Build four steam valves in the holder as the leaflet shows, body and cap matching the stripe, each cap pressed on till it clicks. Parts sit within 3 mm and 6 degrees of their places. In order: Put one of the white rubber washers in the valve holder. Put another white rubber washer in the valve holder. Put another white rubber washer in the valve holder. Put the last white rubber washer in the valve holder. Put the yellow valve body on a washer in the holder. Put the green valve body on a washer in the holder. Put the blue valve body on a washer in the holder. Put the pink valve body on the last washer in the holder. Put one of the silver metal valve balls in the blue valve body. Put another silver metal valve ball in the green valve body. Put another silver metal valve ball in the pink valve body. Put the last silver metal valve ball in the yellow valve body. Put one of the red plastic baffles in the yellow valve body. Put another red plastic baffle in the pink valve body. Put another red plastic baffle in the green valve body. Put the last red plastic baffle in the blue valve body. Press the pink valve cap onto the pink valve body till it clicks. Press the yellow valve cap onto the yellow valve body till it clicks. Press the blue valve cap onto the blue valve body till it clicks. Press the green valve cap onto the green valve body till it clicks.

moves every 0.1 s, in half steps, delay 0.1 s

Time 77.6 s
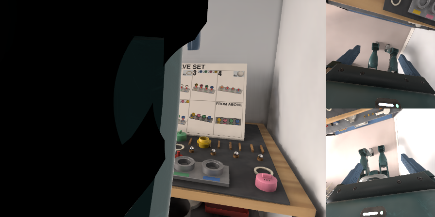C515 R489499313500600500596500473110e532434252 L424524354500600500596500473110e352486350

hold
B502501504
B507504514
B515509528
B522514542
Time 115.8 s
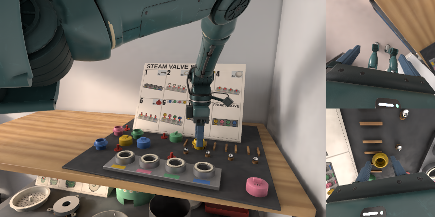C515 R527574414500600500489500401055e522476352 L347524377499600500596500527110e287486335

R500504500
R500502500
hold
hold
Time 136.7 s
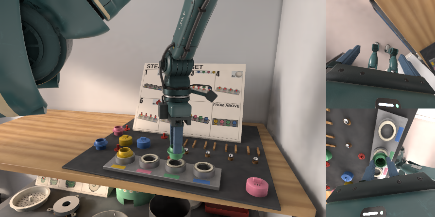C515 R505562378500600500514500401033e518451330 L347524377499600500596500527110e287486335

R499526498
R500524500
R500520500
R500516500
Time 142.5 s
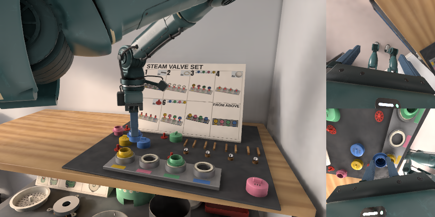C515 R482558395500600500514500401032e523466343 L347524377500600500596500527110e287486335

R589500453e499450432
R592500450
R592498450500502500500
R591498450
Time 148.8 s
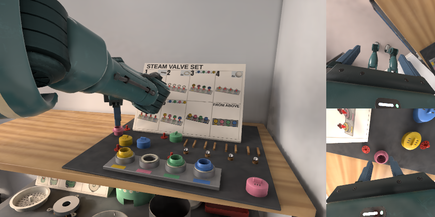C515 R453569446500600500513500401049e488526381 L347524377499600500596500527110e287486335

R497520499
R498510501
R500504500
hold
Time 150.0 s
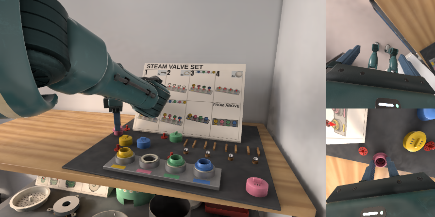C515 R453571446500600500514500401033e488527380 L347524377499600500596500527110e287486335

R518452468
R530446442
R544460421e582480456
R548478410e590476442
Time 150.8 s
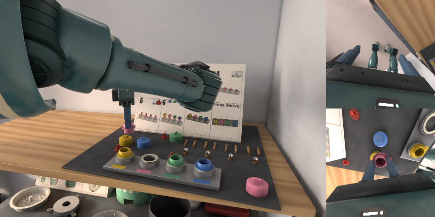C515 R471560415500600501513501401033e519516358 L347524377500600500596500527110e287486335

R553502404
R553502404
R549500406
R547500413
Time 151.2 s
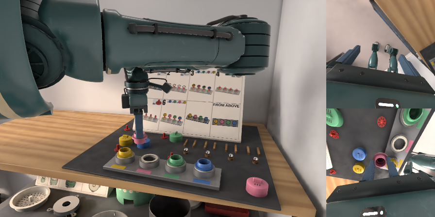C515 R482560395501600501514501401033e530490339 L347524377499600500596500528110e287486335

R536506434
R523510458497502503500
R512508481
R504502494500500500500
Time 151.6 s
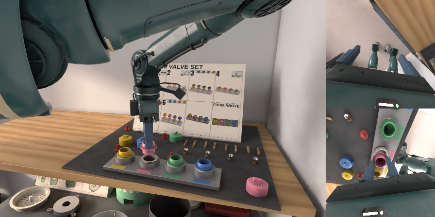C515 R487562384499600500513500401033e530475330 L347524377499600500596500528110e287486335

hold
hold
hold
R500512500
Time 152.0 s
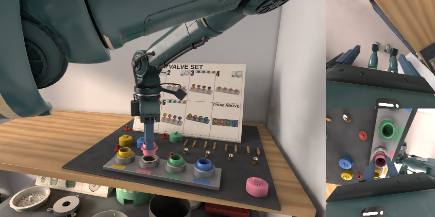C515 R487561384500600500513500401033e530475330 L347524377499600500596500527110e287486335

R500522500
R502524499
R502522499
R500520500
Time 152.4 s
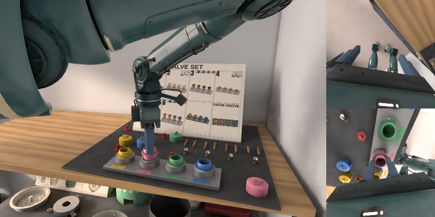C515 R487566384500600500513500401033e530477332 L347524377499600500596500527110e287486335

R500518500
R500512500
R500506500500500500515
R500502500500500500509
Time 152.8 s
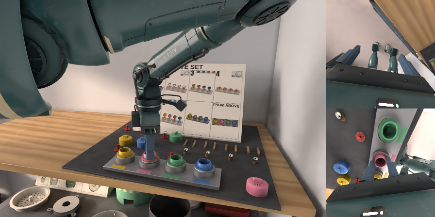C515 R487569384500600500513500401033e530479333 L347524377499600500596500527110e287486335

hold
hold
hold
hold
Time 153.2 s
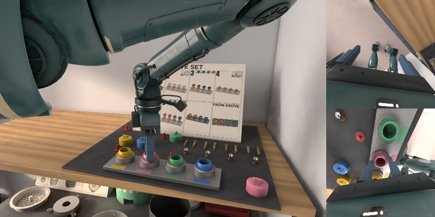C515 R487569384500600500513500401042e530479333 L347524377499600500596500527110e287486335

R502498499
R506486500
R516474503
R548474510
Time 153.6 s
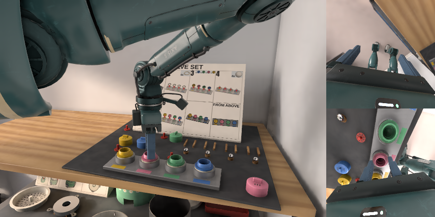C515 R489566384500600500513500401042e530476331 L347524377499600500596500527110e287486335

R582482515
R600492517
R602498518500500500495
R603500520
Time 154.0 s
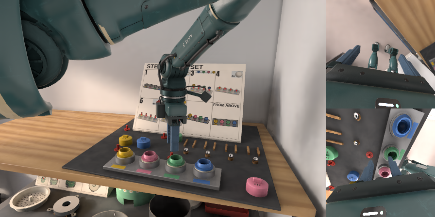C515 R512564388499600500514500401037e529470326 L347524377499600500596500527110e287486335

R605498520501500497495
R604500518
R604502518499500498495
R600508519
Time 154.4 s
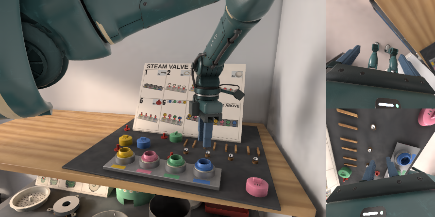C515 R532564391500600500513500401027e529472326 L347524377499600500596500527110e287486335

R592514518
R565522510
R536526504
R515518501
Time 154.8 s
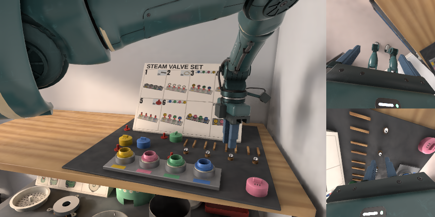C515 R546568394499600500513500401027e530478329 L347524377499600500596500527110e287486335

R504506501
hold
hold
hold
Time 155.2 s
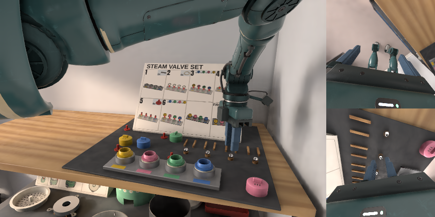C515 R547569394500600500513500401027e530478330 L347524377499600500596500528110e287486335

hold
R500512500500500500503
R500526500
R500532500500500500495
R500528500
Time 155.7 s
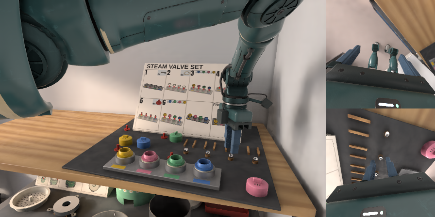C515 R547572394500600500513500401030e531480331 L347524377499600500596500527110e287486335

R498520501
R500510500
hold
hold
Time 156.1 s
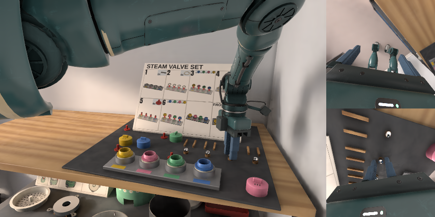C515 R547576394500600500513500401025e531481332 L347524377499600500596500527110e287486335

R500500500500500500486
hold
hold
hold
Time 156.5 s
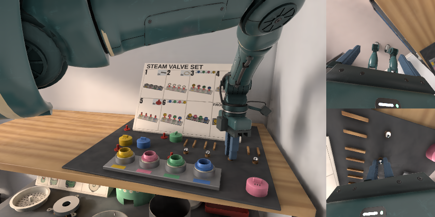C515 R547576394500600500513500401013e531481332 L347524377499600500596500527110e287486335

R500500500500500500497
R500500500500500500497
R500498500500500500497
R498484501500500500497
R494468496500500500497
R477452478500500500497
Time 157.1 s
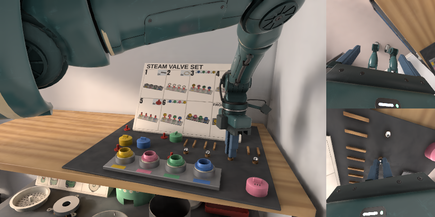C515 R546573394500600500513500401013e531479331 L347524377499600500596501527110e287486335

R456446461500500500497e492444454
R440456445500500500497
R430476436501500502497
R427490433501500502497
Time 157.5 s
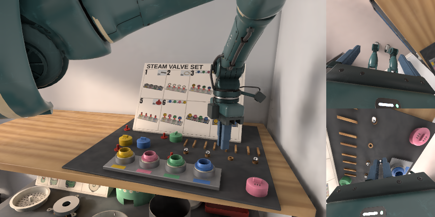C515 R534564383500600500514500401013e528466320 L347524377499600500596501528110e287486335

R433498437498500501497
R449506452498500501497
R468512471499500503497
R486516486499500503497
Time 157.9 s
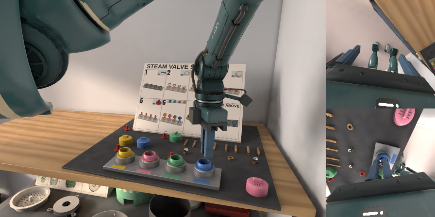C515 R523564373500600500514500401013e525460316 L347524377499600500596500527110e287486335

R496514495
R500508500
hold
hold
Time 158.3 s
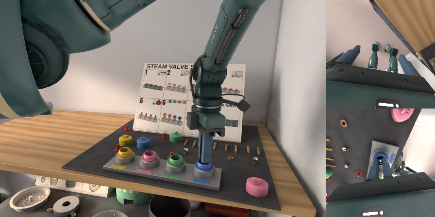C515 R523566372500600500514500401013e525460317 L347524377499600500596500527110e287486335

hold
R500500500500500500514
R500500500500500500507
hold
hold
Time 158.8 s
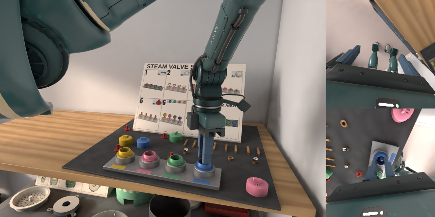C515 R523566372500600500514500401020e525460317 L347524377499600500596500527110e287486335

R501494502
R505480502
R527474511
R558478524
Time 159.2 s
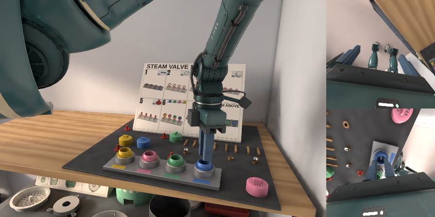C515 R525563373500600500514500401020e525460315 L347524377499600500596500528110e287486335

R578488534500500500500
R588494538
R593498539499500498503
R593502539
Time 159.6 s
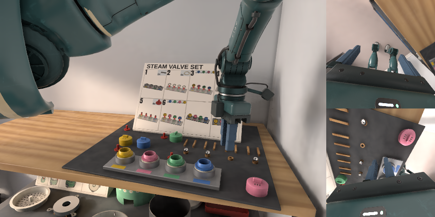C515 R544561381499600500514500401023e528466319 L347524377499600500596500527110e287486335

R589512536501500497503
R584524533
R565532526
R536534517
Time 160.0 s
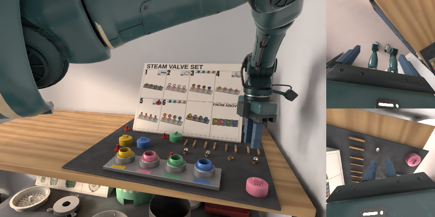C515 R561565388499600500513500401026e531477327 L347524377499600500596500527110e287486335

R515526507
hold
hold
hold
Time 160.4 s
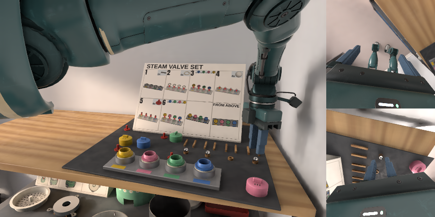C515 R563569388500600500513500401026e531480329 L347524377499600500596500527110e287486335

hold
hold
R500514500
R500526500500500500503
R500532500
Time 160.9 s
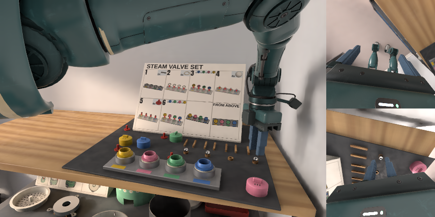C515 R563571388500600500513500401027e531481330 L347524377499600500596500527110e287486335

R500530500500500500497
R499520498
R500510500
R500504500
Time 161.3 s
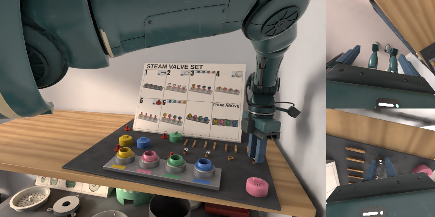C515 R563576388500600500513500401024e531483331 L347524377499600500596500527110e287486335

hold
R500500500500500500486
hold
hold
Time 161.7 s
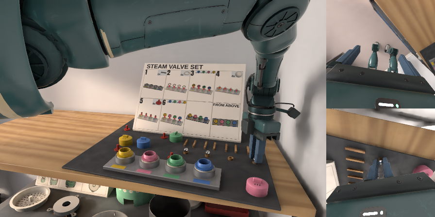C515 R563576388500600500514500401013e531483331 L347524377499600500596500527110e287486335

R500500500500500500497
R500496500
R497482499500500500497
R491466499500500500497
R466450493500500500497
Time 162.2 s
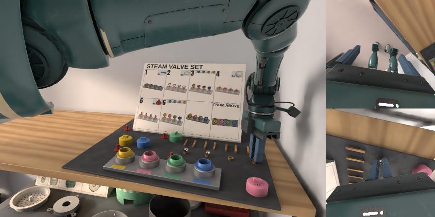C515 R562574388500600500514500401013e531481330 L347524377499600500596501527110e287486335

R436446487500500500497
R414458484500500500497e490450461
R402476482501500502497
R395490480499500503497
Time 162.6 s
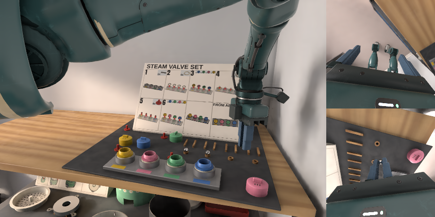C515 R548564386501600500514500401013e529470322 L347524377499600500596501528110e287486335

R394496478499500503497
R393500481501500502497
R395500480501500502497
R397500480498500501497
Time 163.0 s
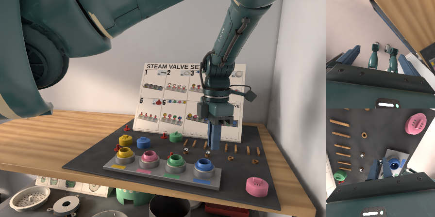C515 R522563381500600501514501401013e526464320 L347524377499600500596501528110e287486335

R404502481498500501497
R427508486499500503497
R454512491
R478514497501500502497
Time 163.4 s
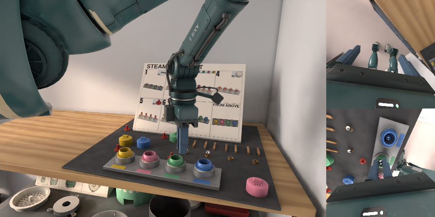C515 R507564378500600500514500401013e526463322 L347524377499600500596501527110e287486335

R493516498
R499510498500500500497
hold
hold
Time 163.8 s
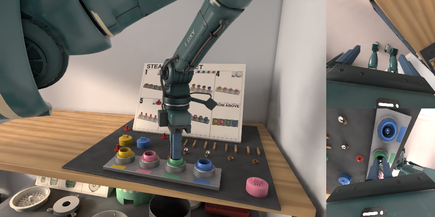C515 R505566378500600500514500401013e526464323 L347524377499600500596500527110e287486335

R500500500500500500515
R501500502500500500507
hold
R500500500
R500498500
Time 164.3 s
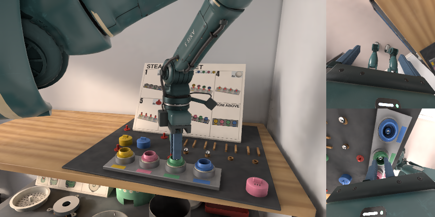C515 R505566378500600500514500401020e526464324 L347524377499600500596500527110e287486335

R505486502
R512474509
R534474528
R559482551
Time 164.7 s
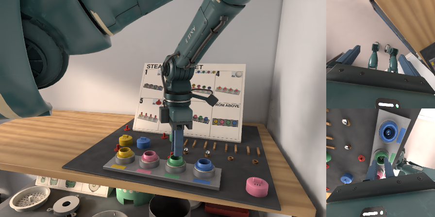C515 R507563380500600500514500401020e526463322 L347524377499600500596500528110e287486335

R574494563
R576504564499500498506
R573516561
R566528555
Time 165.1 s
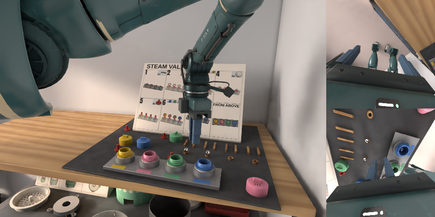C515 R523562393500600500514500401026e529472328 L347524377499600500596500527110e287486335

R545534537502500499500
R521532518
R506518506
R503506501
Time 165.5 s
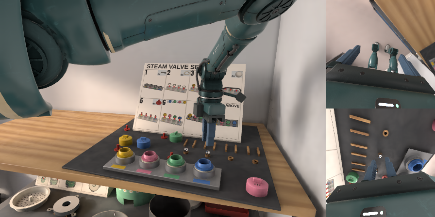C515 R531568399499600500514500401026e530479332 L347524377499600500596500527110e287486335

hold
hold
hold
R500514500
R500526500500500500503
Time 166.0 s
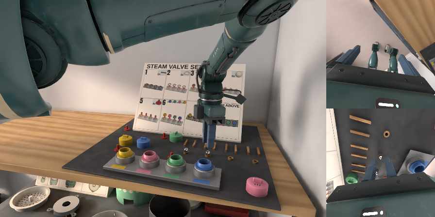C515 R531570399500600500513500401026e530479333 L347524377499600500596500527110e287486335

R502532499
R502530499500500500496
R500520500
R499510503
